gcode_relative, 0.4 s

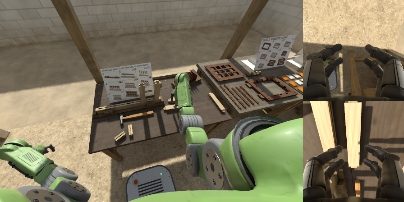R 569 -339 821, 0 0 -100, -100 5 0, 48, tips 18 -32 147, 18 32 147, -18 32 147, -18 -32 147. L 402 607 756, 9 12 -99, 100 0 9, 50, tips 18 33 147, 18 -33 146, -18 -33 146, -18 33 147. Base. Head -14 53. Camera 106 -16 1539, 59 -15 -80, -24 -97 0

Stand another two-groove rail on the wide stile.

T1 G91 G1 X0.1 Y-2.1 Z-18.5 A-0.1 B0.0 C-0.2 S48.0
T2 G91 G1 X0.1 Y-0.2 Z0.1
M100 (base) 0.0 0.3 0.0
